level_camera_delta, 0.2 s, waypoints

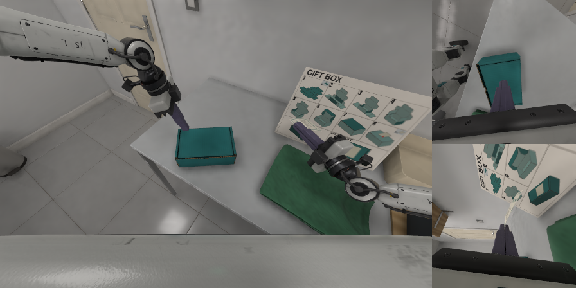R 310 401 370, -30 9 95, -4 99 -11, 0. L -115 398 364, 26 97 2, -6 0 100, 0. Base. Head 0 54. Camera 561, 0 81 58, 100 0 0

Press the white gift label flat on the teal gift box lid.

R454501507501469501499 L500500500 B500500500 E499500
